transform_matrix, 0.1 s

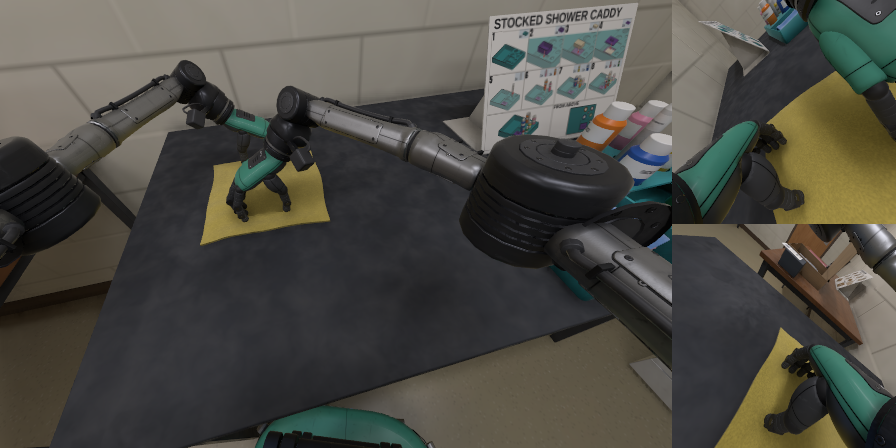R 515 200 18, 0 1 -100, -34 94 1, 72, tips 15 3 124, 21 90 126, 4 90 125, -13 91 121, -27 91 109. L 681 246 18, 1 -1 -100, -33 94 -1, 72, tips 15 -3 125, 21 -90 125, 4 -90 125, -13 -91 122, -28 -92 108. Base. Head 6 37. Camera 179 9 389, 64 8 -76, 10 -100 -2
right matrix: -0.941 -0.339 -0.004 0.515 -0.339 0.941 0.009 0.200 0.001 0.010 -1.000 0.018; gripper: 0.072; thumb: 0.015 0.003 0.124; index: 0.021 0.090 0.126; middle: 0.004 0.090 0.125; ring: -0.013 0.091 0.121; little: -0.027 0.091 0.109
left matrix: -0.942 -0.334 0.007 0.681 -0.335 0.942 -0.010 0.246 -0.003 -0.012 -1.000 0.018; gripper: 0.072; thumb: 0.015 -0.003 0.125; index: 0.021 -0.090 0.125; middle: 0.004 -0.090 0.125; ring: -0.013 -0.091 0.122; little: -0.028 -0.092 0.108
base: 0.000 0.000 0.000
head: 0.100 0.651

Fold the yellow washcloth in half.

right matrix: -0.941 -0.339 -0.005 0.515 -0.339 0.941 0.008 0.200 0.002 0.010 -1.000 0.016; gripper: 0.071; thumb: 0.015 0.005 0.124; index: 0.021 0.089 0.126; middle: 0.004 0.089 0.125; ring: -0.013 0.089 0.121; little: -0.027 0.090 0.109
left matrix: -0.942 -0.334 0.006 0.682 -0.334 0.942 -0.010 0.246 -0.003 -0.011 -1.000 0.017; thumb: 0.015 -0.004 0.125; index: 0.021 -0.089 0.125; middle: 0.004 -0.089 0.125; ring: -0.013 -0.090 0.122; little: -0.028 -0.091 0.109
head: 0.098 0.651
